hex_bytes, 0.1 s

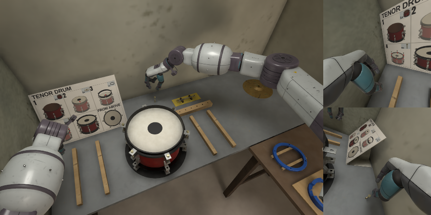R -49 724 808, -6 100 1, -98 -6 19, 11, tips 21 36 153, 23 81 155, 9 54 93. L -476 734 395, 0 100 0, 95 0 -31, 32, tips 22 -32 153, 30 -84 155, 6 -84 154. Base. Camera 877, 0 75 66, 100 0 0

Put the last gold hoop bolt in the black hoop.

7C97E68A17FC8017C0E79800800800800800800800800800800800800800800800BC7800800800800800800800800800800800800
